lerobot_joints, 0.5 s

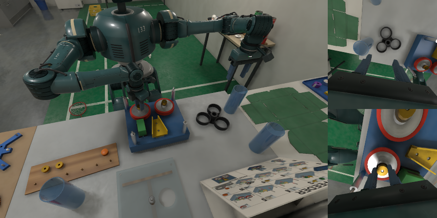R joints 92 20 -99 121 -93 82 163, 309 -24 128, -1 0 -100, 88 47 -1, 28. L joints 105 73 -85 98 97 -108 22, 416 412 293, 0 0 -100, -7 -100 0, 60. Torso joints 359. Base. Camera 827 -76 693, -62 22 -76, 32 95 1
{"right_j1.pos": 91.7, "right_j2.pos": 20.5, "right_j3.pos": -99.2, "right_j4.pos": 121.3, "right_j5.pos": -92.7, "right_j6.pos": 81.9, "right_j7.pos": 162.9, "right_grip.pos": 26, "left_j1.pos": 104.8, "left_j2.pos": 73.4, "left_j3.pos": -84.9, "left_j4.pos": 98.4, "left_j5.pos": 97.4, "left_j6.pos": -108.3, "left_j7.pos": 22.3, "left_grip.pos": 54, "t1.pos": 359.3, "forward.pos": 0.0, "left.pos": 0.0, "turn_left.pos": 0.0}

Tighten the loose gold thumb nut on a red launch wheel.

{"right_j1.pos": 91.6, "right_j2.pos": 20.4, "right_j3.pos": -99.2, "right_j4.pos": 121.2, "right_j5.pos": -92.7, "right_j6.pos": 81.9, "right_j7.pos": 164.2, "right_grip.pos": 46, "left_j1.pos": 104.7, "left_j2.pos": 73.5, "left_j3.pos": -84.9, "left_j4.pos": 98.5, "left_j5.pos": 97.4, "left_j6.pos": -108.3, "left_j7.pos": 22.3, "left_grip.pos": 54, "t1.pos": 359.3, "forward.pos": 0.1, "left.pos": 0.0, "turn_left.pos": 0.0}
